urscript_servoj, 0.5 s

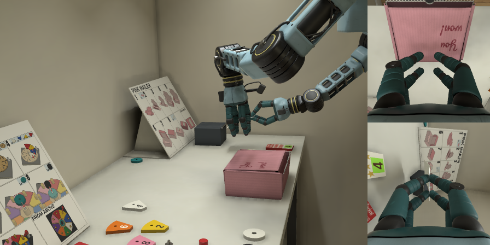R joints -27 43 -25 96 80 30 -43, 424 -307 939, 96 5 -27, 27 2 96, 0, tips 18 -5 131, 19 7 131, -19 7 130, -19 -5 130. L joints 38 22 -64 93 50 -96 -30, 390 65 967, -14 -1 -99, -3 100 0, 19, tips 18 18 131, 19 -17 131, -19 -18 131, -19 18 131. Torso joints 907. Base. Camera 87 1365 1263, 34 -92 -20, -94 -34 -4
servoj([-0.4638, 0.7511, -0.4342, 1.6774, 1.4043, 0.5297, -0.7430]) # right
rq_move(255) # right
set_thumb([0.018, -0.005, 0.131]) # right
set_index([0.019, 0.007, 0.131]) # right
set_middle([-0.019, 0.007, 0.130]) # right
set_ring([-0.019, -0.005, 0.130]) # right
servoj([0.6602, 0.3844, -1.1116, 1.6154, 0.8746, -1.6783, -0.5166]) # left
rq_move(212) # left
set_thumb([0.018, 0.018, 0.131]) # left
set_index([0.019, -0.017, 0.131]) # left
set_middle([-0.019, -0.018, 0.131]) # left
set_ring([-0.019, 0.018, 0.131]) # left
set_torso([0.907])
set_base([0.000, 0.000, 0.0000])

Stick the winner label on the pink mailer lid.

servoj([-0.5869, 0.5039, -0.5532, 1.8121, 1.3853, 0.6514, -1.0670]) # right
set_thumb([0.018, 0.006, 0.126]) # right
set_index([0.019, -0.011, 0.122]) # right
set_middle([-0.019, -0.007, 0.123]) # right
set_ring([-0.019, 0.009, 0.123]) # right
servoj([0.6600, 0.3843, -1.1120, 1.6148, 0.8737, -1.6771, -0.5170]) # left
rq_move(211) # left
set_thumb([0.018, 0.018, 0.132]) # left
set_index([0.019, -0.018, 0.131]) # left
set_base([0.000, 0.000, 0.0002])
